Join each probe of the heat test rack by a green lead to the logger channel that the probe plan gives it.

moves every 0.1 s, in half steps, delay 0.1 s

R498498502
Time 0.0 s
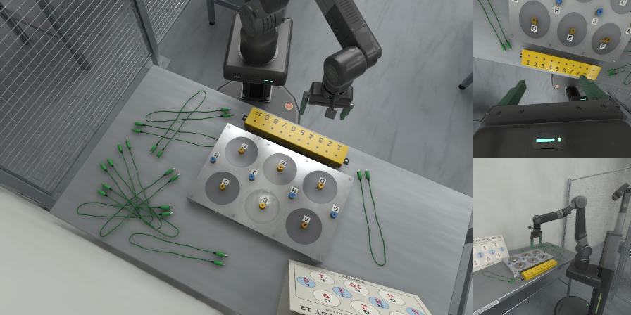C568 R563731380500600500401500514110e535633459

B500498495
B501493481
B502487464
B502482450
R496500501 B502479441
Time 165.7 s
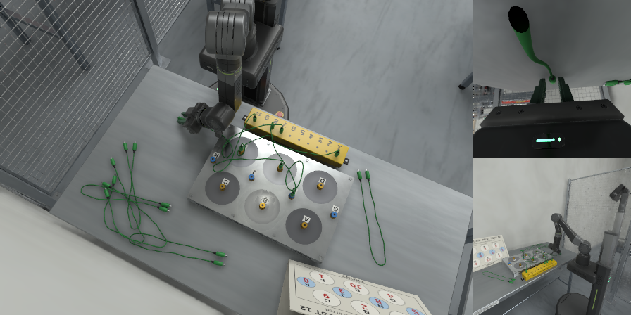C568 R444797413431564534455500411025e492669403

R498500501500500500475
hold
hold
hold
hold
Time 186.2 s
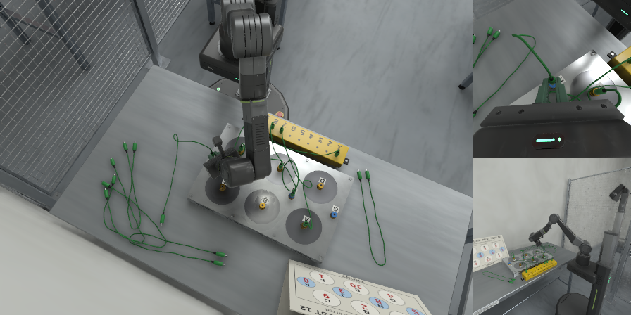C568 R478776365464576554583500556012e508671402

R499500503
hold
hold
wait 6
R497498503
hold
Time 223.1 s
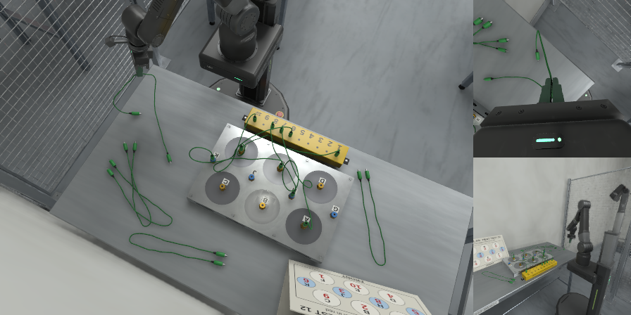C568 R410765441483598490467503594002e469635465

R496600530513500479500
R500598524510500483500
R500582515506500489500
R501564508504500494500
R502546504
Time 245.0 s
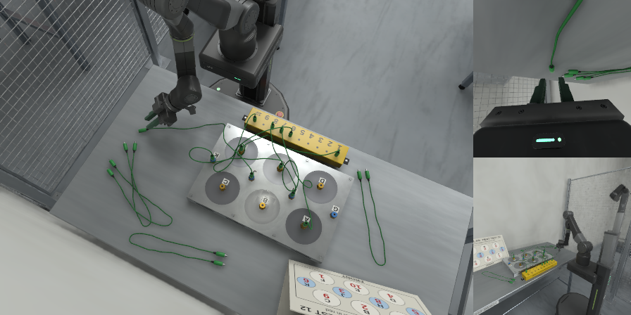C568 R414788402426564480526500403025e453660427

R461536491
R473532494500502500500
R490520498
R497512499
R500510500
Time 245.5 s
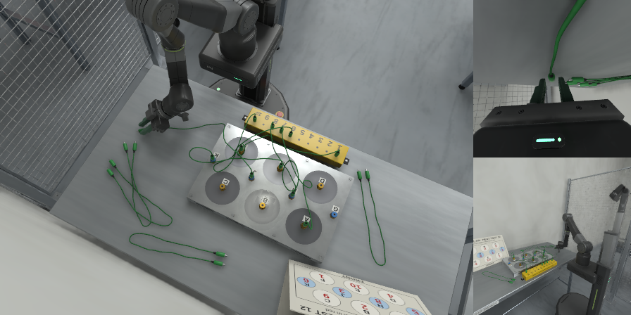C568 R407796400426564481525500403025e445667425

hold
R503500501500500500475
hold
hold
hold
hold
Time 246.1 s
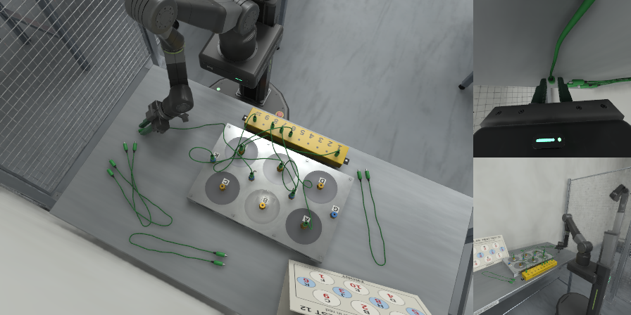C568 R407797400426565481524500403013e444669424

hold
R501498502
R503492501
R505486502
R509474505
R511462504
R512458503
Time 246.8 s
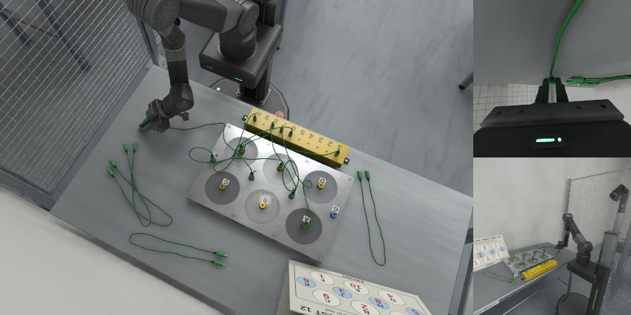C568 R408793401426565481524500403012e448664427

R511466504
R508480503
hold
hold
hold
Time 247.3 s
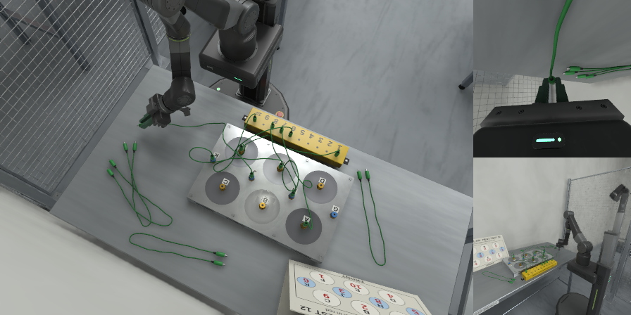C568 R410787401426565481524500403012e452659429

R511468495495498504500
R525434487490496507500
R547406477481494506500
R562390468475492507500
R573384463467496504500
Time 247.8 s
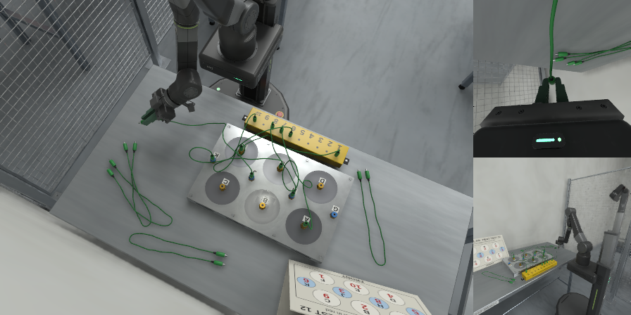C568 R419768396424557470529489405012e466647438

R577386461461500500500
R579390460454502494500
R581390460447504489500
R582394459443506484500
R582398459443506480500
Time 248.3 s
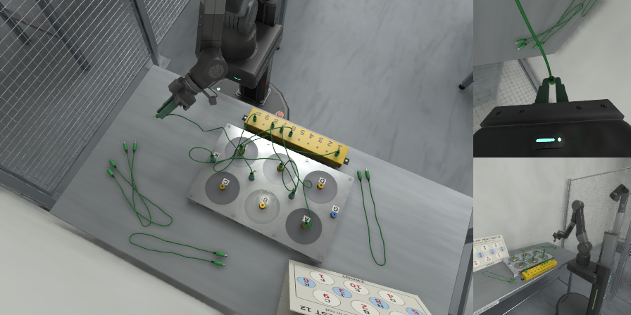C568 R441737384426544449523445420012e489633459

R580400458443504475500
R578402459444502472500
R581406460445500470500
R581408460446498467500
R582410459449498464500
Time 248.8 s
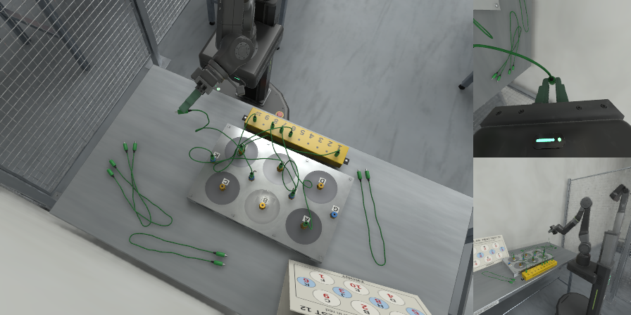C568 R462713374434532432503411455012e498629475

R583414461452496460500
R585416460454494457500
R587418459457494453500
R593422458459494453500
R598430459463492451500
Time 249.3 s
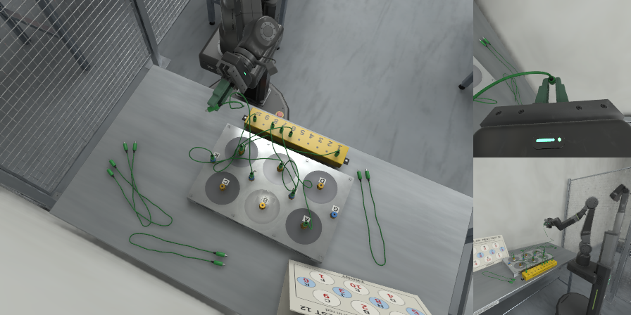C568 R486690362447522418464407497012e500629485

R606440462467490447500
R615452468471490445500
R627474485480488445500
R635500503488484444500
R630528527495484445500
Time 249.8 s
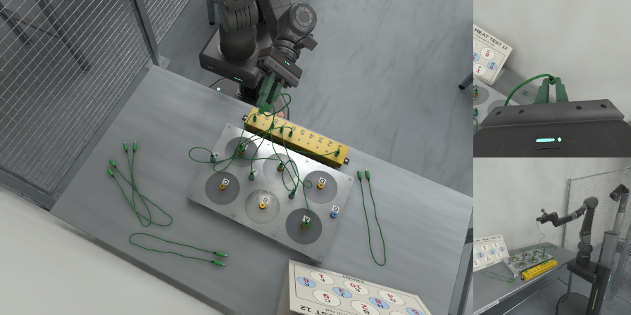C568 R522678355469523408419443513012e502629483

R622552546503486448500
R609572557512490453500
R597588560518494457500
R586600560520498461500
R577608560522502462500
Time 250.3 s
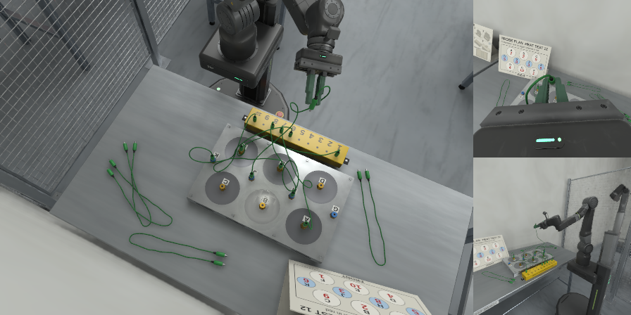C568 R552698369489541409401483504012e506629481

R569616557525506467500
R565618552526510471500
R561622547525516473500
R556622547525518478500
R551624545523518483500
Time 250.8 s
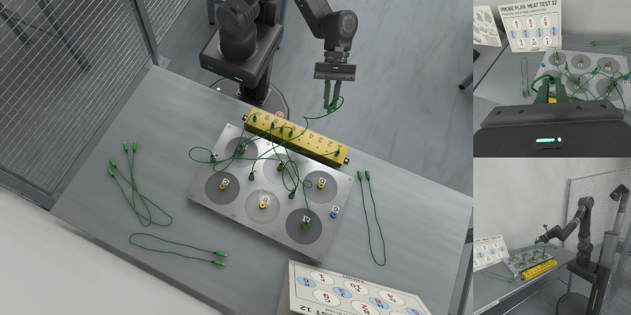C568 R569727382494560420401508514012e518631473

R545626541522516490500
R534628533521516497500
R521630523518514505500
R504634505516514511500
R487628486515514513500
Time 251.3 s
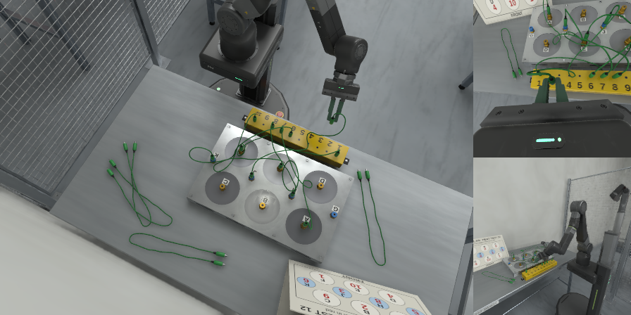C568 R579764391484574435405507531012e545643461

R475594469509512511500
R472554458504512505500
R476522460500510500500
R482506471499508498500
R488498483
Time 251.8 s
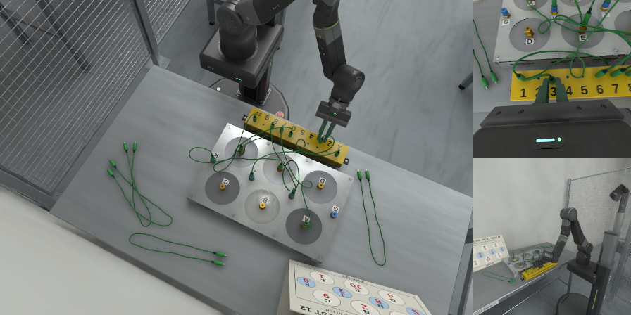C568 R574782382472576442409499542012e559657446

R494498492500502500500
R496498495
hold
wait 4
R496500500
hold
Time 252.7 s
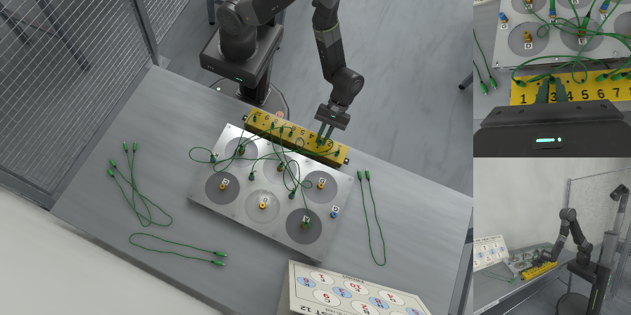C568 R573782380471576442410499543012e558658444

hold
hold
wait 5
R498502501499500498500
R498504501497500497500
R498506501
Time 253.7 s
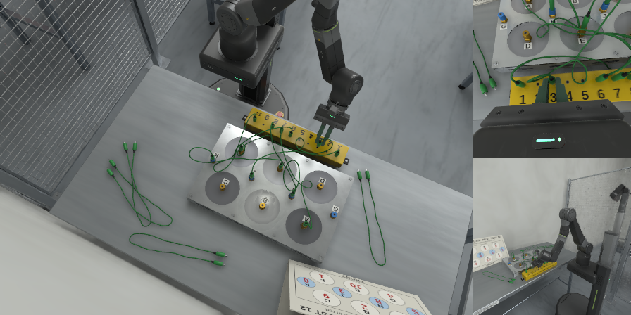C568 R572783379472576442410500544012e558658443

R498506501
R500506500
R500508500
R498512501
R499516503
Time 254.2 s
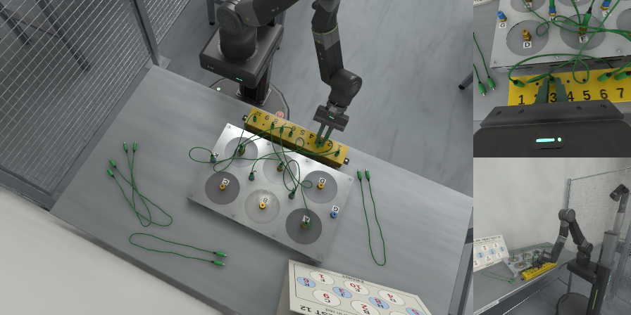C568 R572785379472576441410501544012e559659442

R498520501
R498522501504500498500
R498520501
hold
R499506503
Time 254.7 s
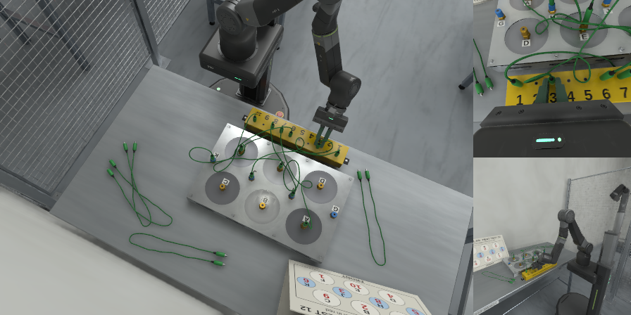C568 R572786379472575440410501544012e561661441

R499498503
R499496503
hold
hold
R499498503
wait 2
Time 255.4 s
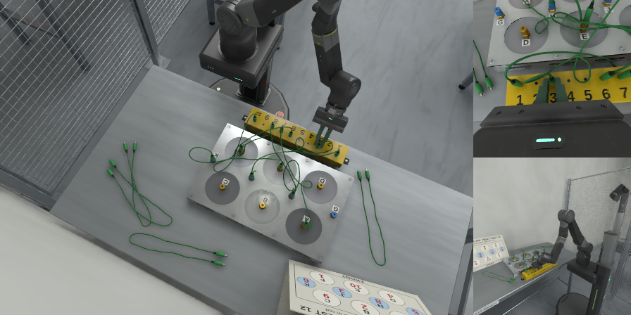C568 R572786379472576441410501544012e560660441

R499498503500500500512
hold
hold
hold
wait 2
R503488507499498498493
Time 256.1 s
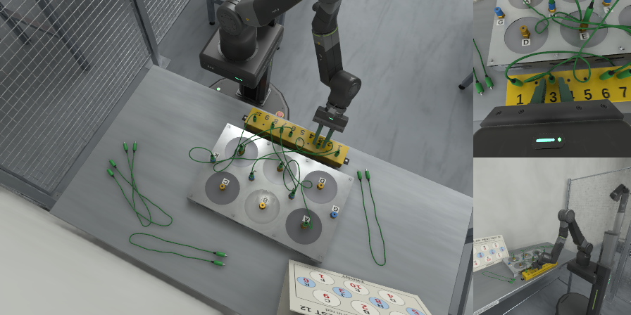C568 R572786380472576441410501544024e560660441

R510466522498494496500
R514436531495492494500
R514406527491492489500
R499394512491496489500
R471398489493504494500
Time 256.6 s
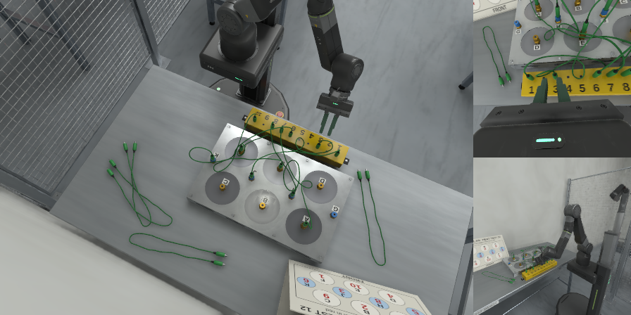C568 R575767385481574435408510538017e549647454

R441420467498512501500
R413448453504518509500
R397468445508522514500
R391482443513524514500
R392488445515524513500
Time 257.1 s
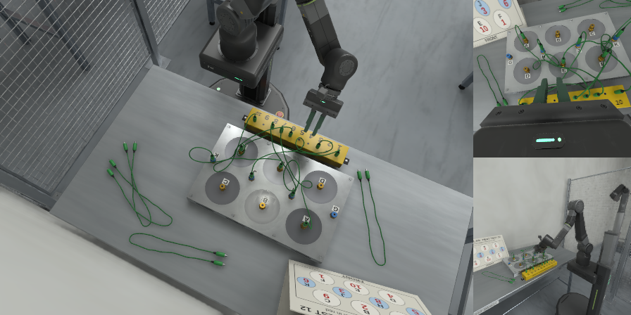C568 R555753374468575442414503551017e537641455

R391492448516524512500
R391494448519524509500
R393496447522524505500
R395498446522522501500
R396500448521520497500
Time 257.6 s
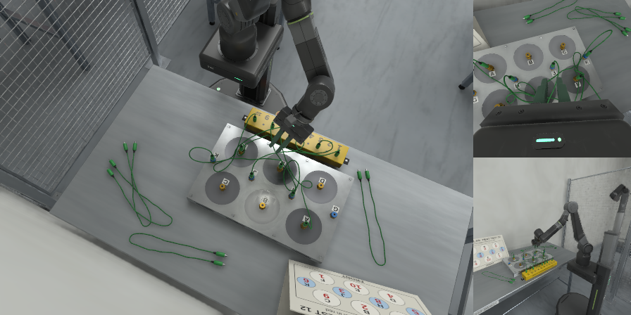C568 R526752360452581466428485567017e529643443

R396502448520520495500
R398502447518518492500
R399504446518516487500
R399506446517514484500
R401508446514510483500
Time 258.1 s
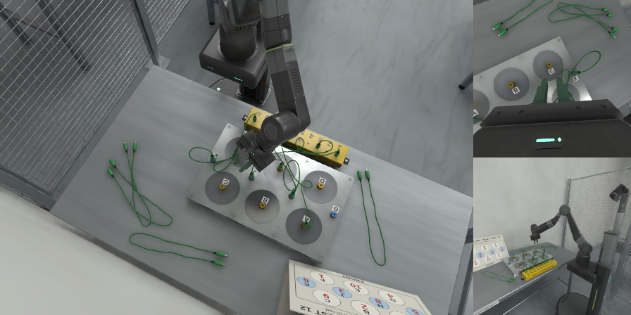C568 R494753343458590492438478576017e515650425

R404508447511508480500
R404508447508504479500
R403510445505502478500
R405516444502498475500
R407520443499494474500
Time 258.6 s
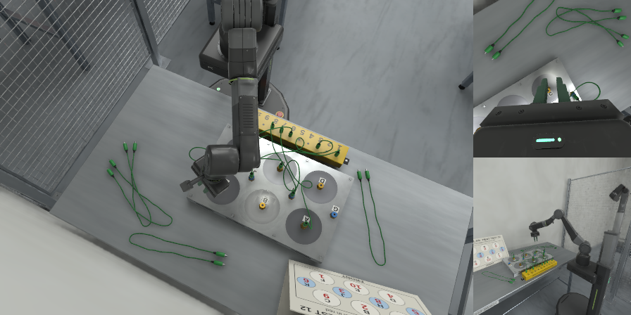C568 R470756329476597500437484576017e502659413

R408524445498494477500
R409534444495494480500
R418550449494494483500
R428570457496494486500
R449578470499498492500
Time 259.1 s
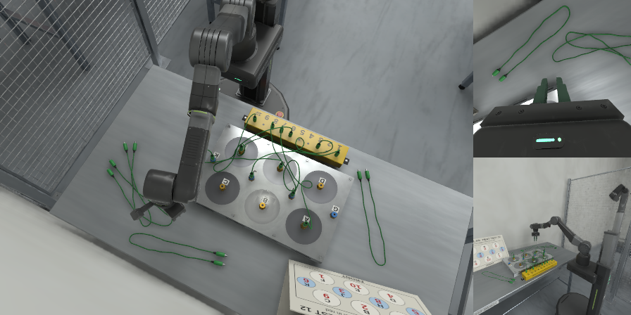C568 R444769312497600497431500572017e480683396

R474572485502500495500
R490552498503500497500
R497536503502500499500
R501522502
R501512502
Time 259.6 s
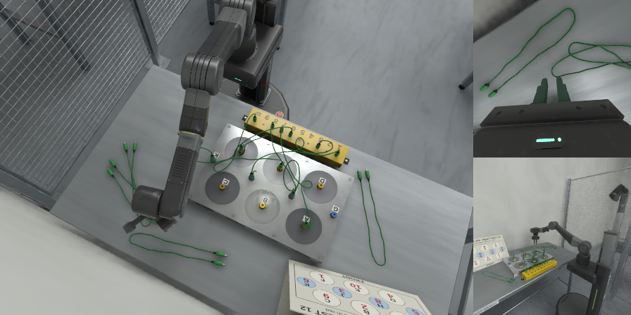C568 R440783310500600500431500572017e476694391

R501504502500500500500
hold
R501500502
hold
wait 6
R500496504
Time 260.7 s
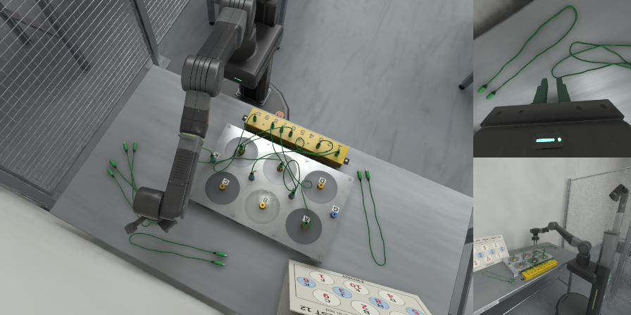C568 R440784310500600500431500572017e476695391

hold
hold
R501500502
hold
R501500502
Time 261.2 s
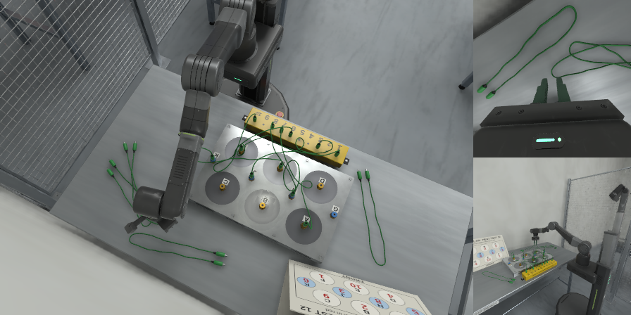C568 R440784310500600500431500572017e476695391

R501510502500502500500
R501526502500504500500
R502546504500506500500
R502558504500508500500
R501548502
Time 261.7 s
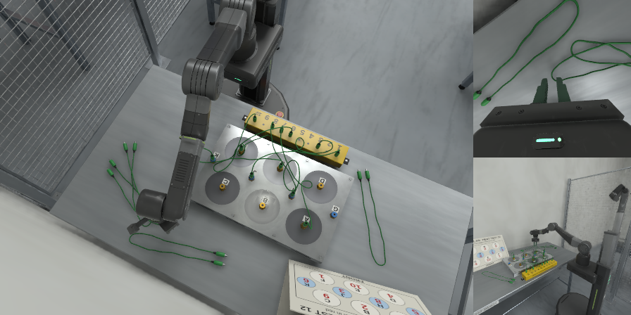C568 R441792311500600500433500575017e476698390

R501528502
R501514502
R501510502
hold
R499500503500500500483
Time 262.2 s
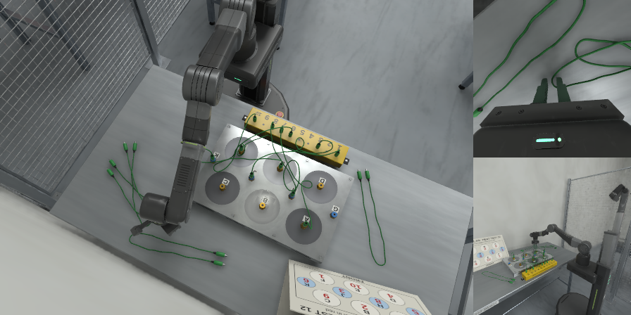C568 R441799310500600500434500575017e476702388

hold
hold
hold
hold
hold
hold
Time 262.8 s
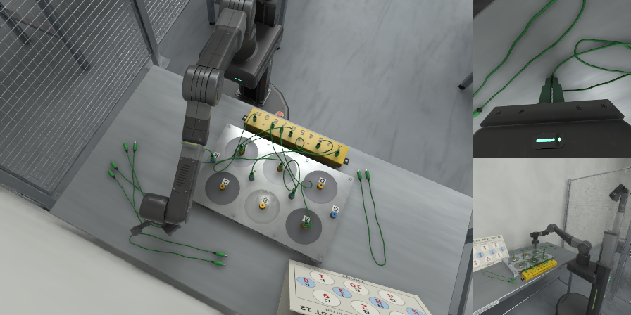C568 R441799310500600500434500575002e476702388

R501492502
R499482503
R498466505
R493450510
R480430518498500501500
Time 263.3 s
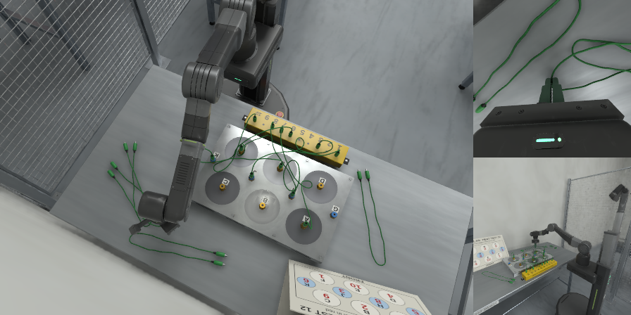C568 R440792311500600500434500575002e476698390

R467414528496500502500
R459410536493500503500
R453414541491500504500
R447418543491500504500
R445420544489500505500
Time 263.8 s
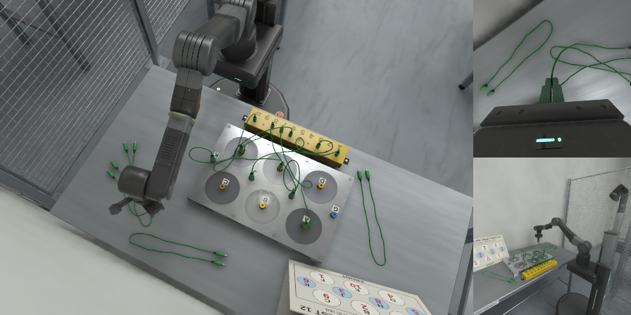C568 R430771319497600494434503575002e473682399

R450418540488500508500
R454414538488500508500
R462408532488500508500
R468402525488502508500
R475398518488500508500
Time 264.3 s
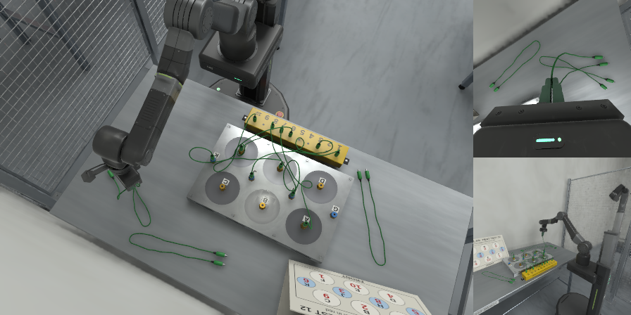C568 R416745330490598481434508575002e470661416

R482398513490500507500
R491396509492500506500
R494394505495500504500
R495394504496500502500
R499398503
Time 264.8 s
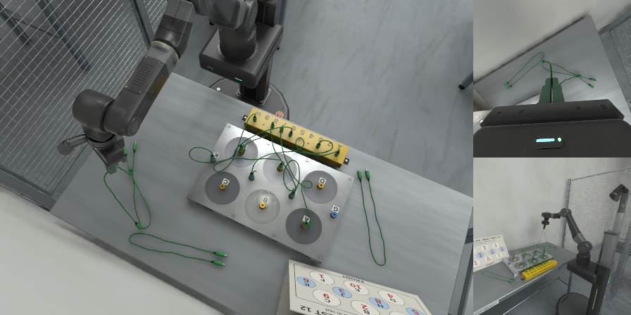C568 R413716332486596474434510574002e472653424

R502406504
R501418502
R501432502
R501446502
R501458502
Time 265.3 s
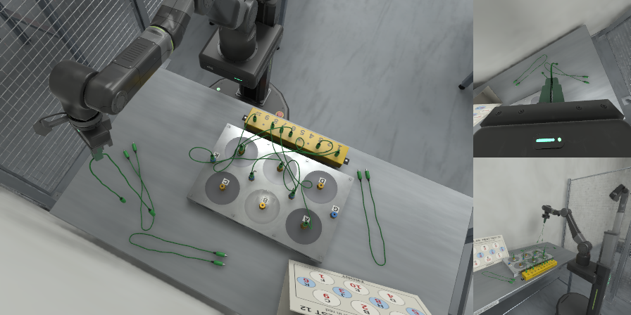C568 R413695332486596474434510574002e472654424

R501468502
R501480502
R501490502
R501494502
hold
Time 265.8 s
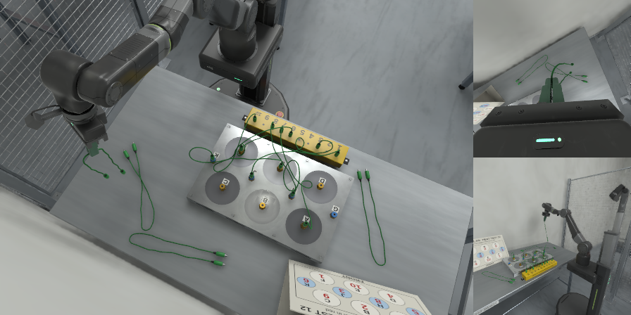C568 R413690332486596474434510574002e471655422

hold
hold
hold
hold
hold
